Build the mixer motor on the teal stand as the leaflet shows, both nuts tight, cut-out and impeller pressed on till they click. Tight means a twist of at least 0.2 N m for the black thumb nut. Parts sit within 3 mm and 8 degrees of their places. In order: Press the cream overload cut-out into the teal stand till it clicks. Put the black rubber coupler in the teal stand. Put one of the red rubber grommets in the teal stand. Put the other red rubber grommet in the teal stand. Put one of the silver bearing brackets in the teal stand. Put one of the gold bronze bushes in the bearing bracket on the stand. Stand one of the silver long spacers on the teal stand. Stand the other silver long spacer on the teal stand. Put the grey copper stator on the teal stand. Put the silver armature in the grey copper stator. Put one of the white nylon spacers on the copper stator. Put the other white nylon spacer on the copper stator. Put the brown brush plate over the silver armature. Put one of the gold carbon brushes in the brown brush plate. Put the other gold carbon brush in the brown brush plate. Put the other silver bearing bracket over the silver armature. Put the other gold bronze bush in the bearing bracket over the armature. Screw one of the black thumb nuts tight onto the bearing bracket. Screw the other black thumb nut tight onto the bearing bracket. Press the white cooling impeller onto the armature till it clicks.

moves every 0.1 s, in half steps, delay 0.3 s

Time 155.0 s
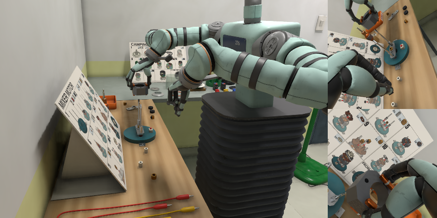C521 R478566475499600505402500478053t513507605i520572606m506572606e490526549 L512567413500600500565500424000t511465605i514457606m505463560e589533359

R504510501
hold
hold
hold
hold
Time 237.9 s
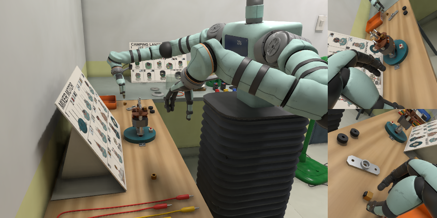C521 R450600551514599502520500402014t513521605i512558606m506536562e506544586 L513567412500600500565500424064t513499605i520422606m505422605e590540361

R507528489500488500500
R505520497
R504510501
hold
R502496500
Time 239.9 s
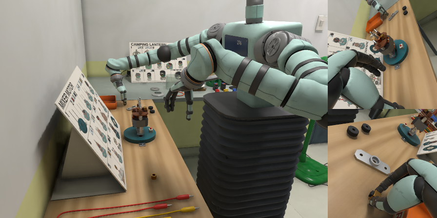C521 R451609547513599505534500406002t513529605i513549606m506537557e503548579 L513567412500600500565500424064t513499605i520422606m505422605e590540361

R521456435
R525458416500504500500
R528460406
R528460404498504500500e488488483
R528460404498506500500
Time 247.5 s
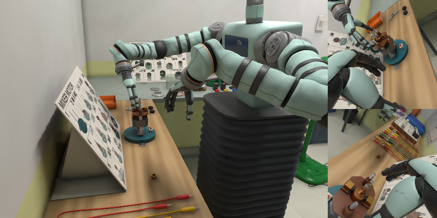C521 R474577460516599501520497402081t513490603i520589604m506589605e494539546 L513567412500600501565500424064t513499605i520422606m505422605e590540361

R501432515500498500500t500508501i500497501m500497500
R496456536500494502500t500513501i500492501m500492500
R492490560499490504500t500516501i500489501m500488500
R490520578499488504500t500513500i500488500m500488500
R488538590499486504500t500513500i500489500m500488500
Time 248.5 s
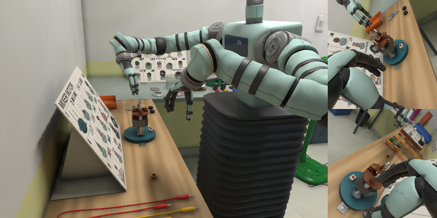C521 R470573484511599501533497406045t513512604i520569606m506570605e495537563 L513567412500600501565500424064t513499605i520422606m505422605e590540361

R487544591501486506500i500496500m500496500
R487544591501486504500i500498500m500499500
R489544592499486504500i500499500m499500500
R490544590499486506500t500504500i500498500m500498500
R488544588501486506500t500500501m500498500
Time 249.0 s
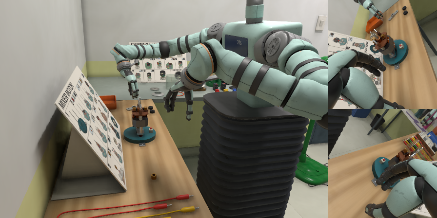C521 R467585507506600501545498411035t513517604i520565605m506564605e501543579 L513567412500600501565500424064t513499605i520422606m505422605e590540361

R490538580501486504500t500503500
R493530566501488504500t500498500i500499500m500499500
R496520544
R498510526500496502500
R499502512
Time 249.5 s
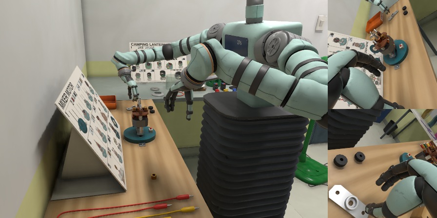C521 R463598533501600500558499418033t513518605i520563605m505563605e508547588 L513567412500600500565500424064t513499605i520422606m505422605e590540361

hold
R502498500
hold
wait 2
R502496498
hold
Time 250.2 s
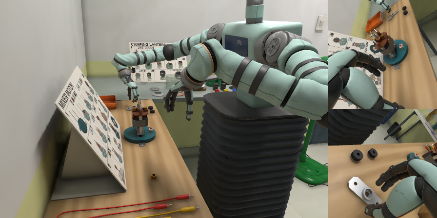C521 R462601538500600500560500420034t513516605i520562605m505562605e509548589 L513567412500600500565500424064t513499605i520422606m505422605e590540361

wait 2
R508506494
R515514487t500503500i500497500m500498500
R515526489t500504500i500498500
R510532492t500502500i500498500
R507526495t500503500i500498500m500499500
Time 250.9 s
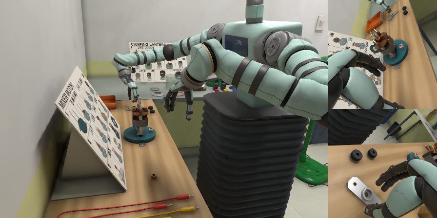C521 R463602537500600500560500420034t513516605i520562605m505562605e509548589 L513567412500600500565500424064t513499605i520422606m505422605e590540361

R504516499t500500499i500499500
R502506500t500500499
R502500500t500499500
hold
Rt500501501i500497500m500498500
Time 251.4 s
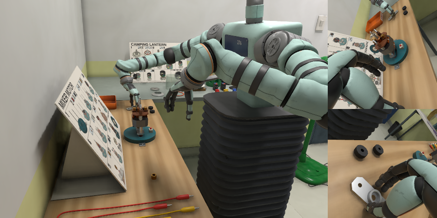C521 R465609535500600500560500420028t513520605i520559605m505560605e510552588 L513567412500600500565500424064t513499605i520422606m505422605e590540361

Rt500504500i500495500m500495500
Rt500505500i500495500
Rt500505500i500495500m500495500
Rt499500500i500499500m500495500
Rt500502500i500499500m500499500
Rt500507498i500497499m500498499
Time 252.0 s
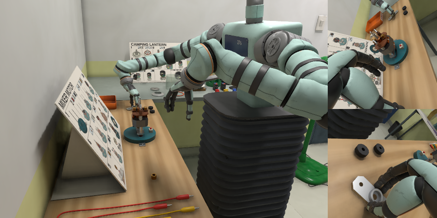C521 R465609535500600500560500420024t513520605i520556605m505557605e511553588 L513567412500600500565500424064t513499605i520422606m505422605e590540361

Rt501510498i500496499m500498499
hold
R502496500t501509498i499495499m500496499
R502482500
R503466497500504500500t500507498i499496499
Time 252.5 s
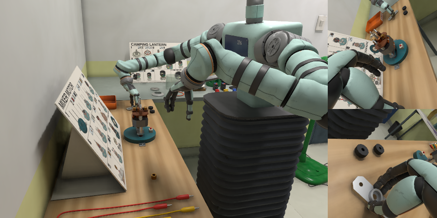C521 R465609535500600500560500420019t513522605i520554605m505555605e511553588 L513567412500600500565500424064t513499605i520422606m505422605e590540361

R506460485500514500500t500506499
R508462473500526500500
R510466465500532500500e502486517
R511468461500536500500i500497499
R511468459498538500500t501507498
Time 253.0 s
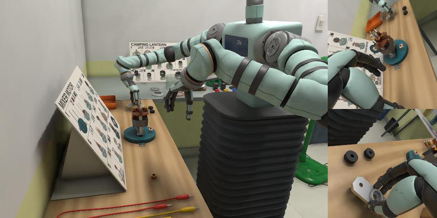C521 R466603532500600500553500416019t513523605i520553605m505555606e511550590 L513567412500600500565500424064t513499605i520422606m505422605e590540361

R512468458498536500500t501508498
R513470460498536500500t501509498i499496499m500495498
R513470460498538500500
R511470459498538500500
R511470461498536502500
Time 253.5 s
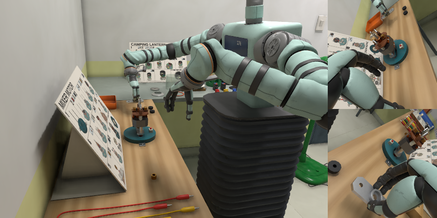C521 R468595521500600501522501402019t513523605i520553605m506555606e512547594 L513567412500600500565500424064t513499605i520422606m505422605e590540361

R511468459500536502500
R511468459500536500500
R511470459498536500500
R511470459498538500500
R513468460500538500500
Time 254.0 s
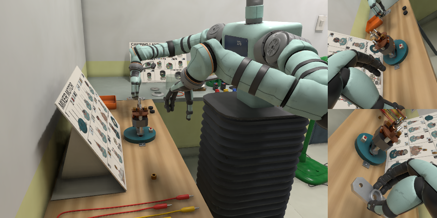C521 R470588511499600500489500401019t513523605i520553605m506555606e511543595 L513567412500600500565500424064t513499605i520422606m505422605e590540361

R513470460500536500500
R511470459498536500500
R511468459498538502500
R511468461500538502500
R511470459500536500500
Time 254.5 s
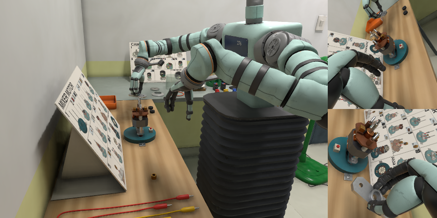C521 R473580499500600500455500411019t513523605i520553605m506555606e506540590 L513567412500600500565500424064t513499605i520422606m505422605e590540361

R511468459500536500500
R513468460500538500500
R513470460500538500500
R511470459500536500500
R511468459500536502500
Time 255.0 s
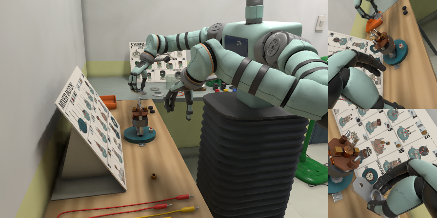C521 R476571487499600500424500435019t513523605i520553605m506555606e499537578 L513567412500600500565500424064t513499605i520422606m505422605e590540361

R511468461500538502500e483472429
R511472459500536500500
R511478453500532500500
R508496440500522500500
R505514433498510500500
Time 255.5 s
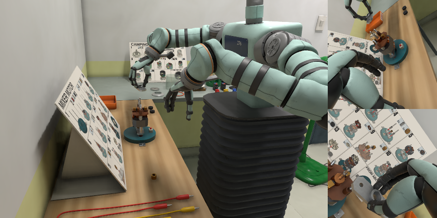C521 R478564475499600501406499465018t513523605i520553605m506554605e493529559 L513567412500600500565500424064t513499605i520422606m505422605e590540361

R502522453498504502500
R502522482
R502512498t501507498i500497499m499496498
Rt501506499
hold
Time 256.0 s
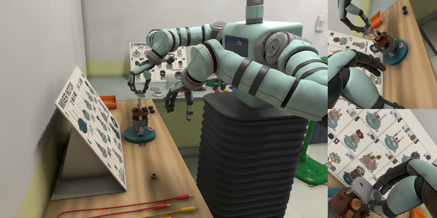C521 R479566460499600501402499479018t513523605i520553605m506554605e492526540 L513567411500600501565500424064t513499605i520422606m505422605e590540361

Rm500497499
R502498502
R502504502500500502500
R501508504501500506500
R501512504
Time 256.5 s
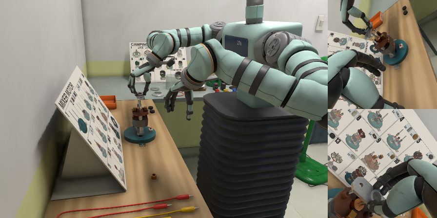C521 R479567460499600500402499479018t513522605i520553605m505554605e493527540 L513567412500600501565500424064t513499605i520422606m505422605e590540361

R502514502
hold
R502500502
hold
hold
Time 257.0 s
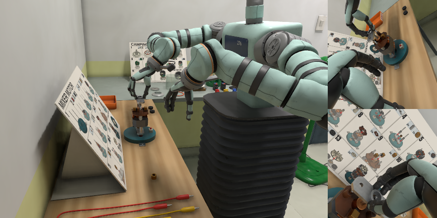C521 R479571460496600501402496479018t513523605i520553605m505554605e493529540 L513567412500600501565500424064t513499605i520422606m505422605e590540361

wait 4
R501496504
hold
hold
hold
R503498503
hold
R502500502
R502500502
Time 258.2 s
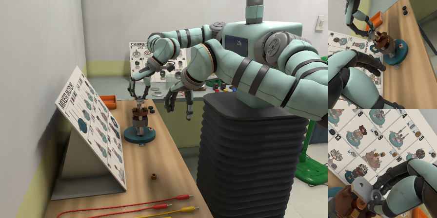C521 R479571461496600501402496479018t513523605i520553605m505554605e493530540 L513567412500600501565500424064t513499605i520422606m505422605e590540361

R502502502
R502502502
hold
hold
hold
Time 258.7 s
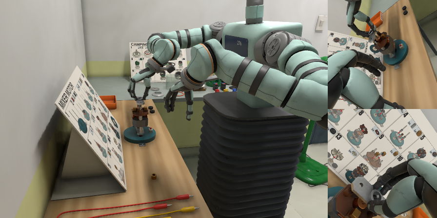C521 R479572461496600501402496479018t513523605i520553605m505554605e493530540 L513567412500600501565500424064t513499605i520422606m505422605e590540361

R502498502502502502500
hold
hold
hold
R502500502
R502504502
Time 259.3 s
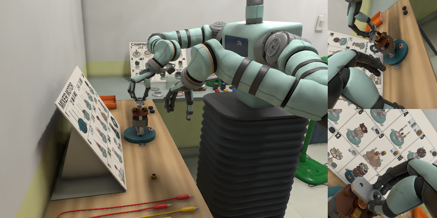C521 R479573461495600502402496480018t513523605i520553605m505554605e493530539 L513567412500600501565500424064t513499605i520422606m505422605e590540361

hold
hold
hold
R502508502
R502520502
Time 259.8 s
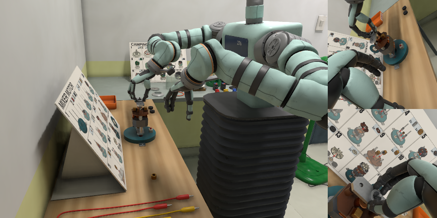C521 R479574461495600502402496480018t513523605i520553605m505554605e493531539 L513567412500600501565500424064t513499605i520422606m505422605e590540361

R502518502
R502510502t500505499i499498500m500498500
Rt500502500i500499500m500499500
Rt500499500i500501500m500501500
Rt500499500i500501500
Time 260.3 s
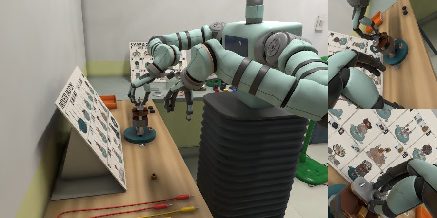C521 R479577461495600502402496480018t513522605i520553605m505554605e493533539 L513567412500600501565500424064t513499605i520422606m505422605e590540361

Rt500498500i500502500m500502500
Rt500498500i500503500m500503500
Rt500496500i500504500m500504500
Rm500502500
Rt500499500i500503500m500501500
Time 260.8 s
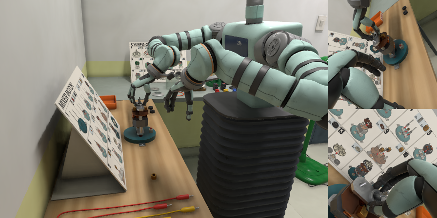C521 R479578461495600502402496480022t513520605i520554605m505555605e494533539 L513567412500600501565500424064t513499605i520422606m505422605e590540361

Rm500501500
Rt500501500
R502486502
R503476503t500501499
R503472503
R502474502
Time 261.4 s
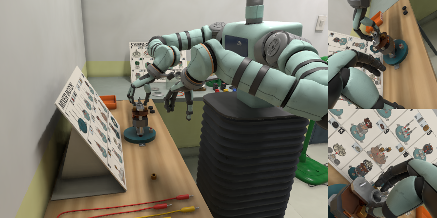C521 R479578461495600502402496480028t513518605i520559605m505559605e494533539 L513567412500600501565500424064t513499605i520422606m505422605e590540361

R502482502
hold
hold
hold
R502490525 L498506498498496500500t500495500i500504500m500505500
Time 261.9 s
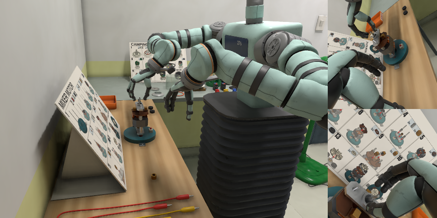C521 R479572461495600502402495480028t513519604i520559605m505559605e493530539 L513567412500600501565500424064t513499605i520422606m505422605e590540361

R503480550 L492520490498490500500t500489500i500510500m500511500
R505478567500490498500 L484538482500480500500t500488500i500510500m500512500
R508482574500480498500 L478554472500472500500t500489500i500510500m500512500
R511488570500472498500 L471564465500468502500t500490500i500510500m500505500e509550516
R512492562500466498500 L470570462500464502500t500497500i500505500m500505500e505556522
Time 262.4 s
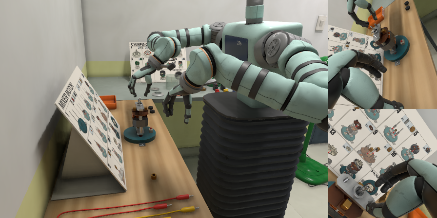C521 R479570466495600501402495480028t513519604i520559605m505559605e492529544 L512569410500600500568500426056t513495605i520426606m505427606e590542361

R513494560500462498500 L470574460498464500500t500497500i500505500m500504500e503552521
R513496560502462498500 L470572460498466502500t500500499m500502500
R511496560502462498500 L475562468498468502500t500495499i500505499m500503499
R511494558501462496500e535506582 L480550473498474502500t500500499i500501500m500501500
R513494560501462496500e540504577 L486534480498482502500t500496500i500502499m500503499
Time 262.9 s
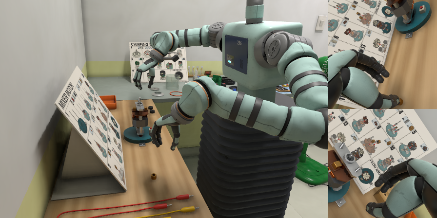C521 R482568485496600500413497450028t513519604i520559605m505559605e495530569 L503590399500600501588500453031t513483605i520439606m505439606e592554365

R513496560500464498500 L492518488498488502500t500500501i500499500m501500500
R511496558498464498500 L497506495
R511496558501462496500 L500500500500498500500
R511496558501462496500 Lm500499500
R511496558500464498500
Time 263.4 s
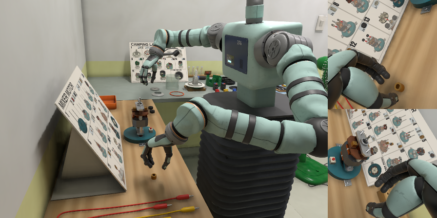C521 R486567501498600500437499423028t513519604i520559605m505559605e505531591 L499601393500600500595500470026t513480604i520442605m505442605e592562370

R511496552500468498500
R511496543500472498500
R507496530500480498500
R504496519500488498500
hold
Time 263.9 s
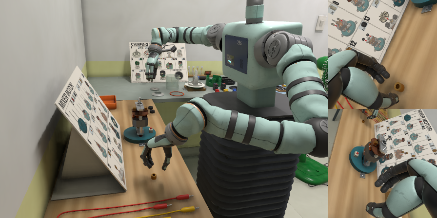C521 R489567516499600500466500406028t513519604i520559605m505559605e518525607 L498601394500600500595500470027t513481605i520441605m506440605e592562370

hold
hold
hold
hold
hold
hold
